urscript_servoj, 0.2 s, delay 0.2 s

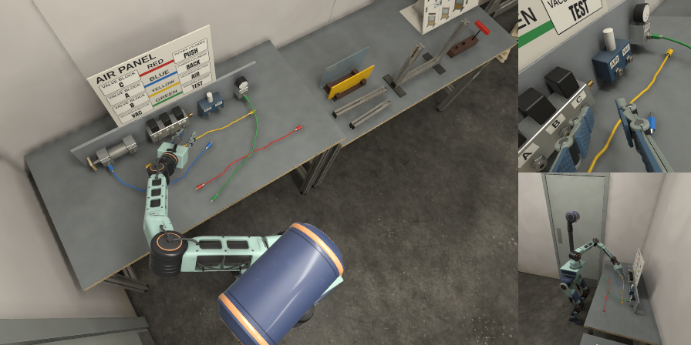R joints -69 71 -58 98 -12 21 -81, 644 78 107, 60 -59 -53, -70 -71 1, 37. Torso joints 388. Base. Camera -42 223 1376, 30 -23 -93, -52 -85 4
servoj([-1.1957, 1.2469, -1.0070, 1.7172, -0.2121, 0.3699, -1.4162])
rq_move(187)
set_torso([0.388])
set_base([0.000, 0.000, 0.0000])

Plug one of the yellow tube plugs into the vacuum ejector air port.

servoj([-1.0351, 1.2629, -1.0110, 1.6833, -0.1560, 0.4448, -1.4349])
set_base([0.000, 0.000, -0.0001])
